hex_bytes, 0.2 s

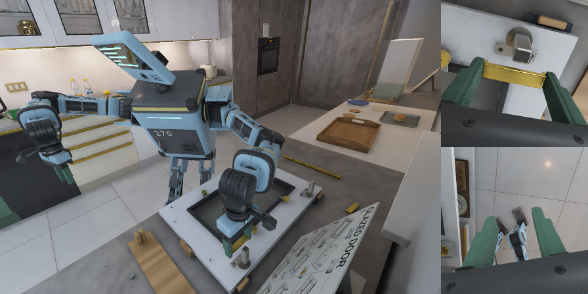R -631 447 628, 0 100 0, -90 0 43, 40. L 25 505 363, 0 100 0, -73 0 -68, 69. Base. Camera 610, -2 47 88, 100 5 0

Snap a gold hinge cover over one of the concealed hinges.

800800800800800800A2282A80F89C800800800715800800800
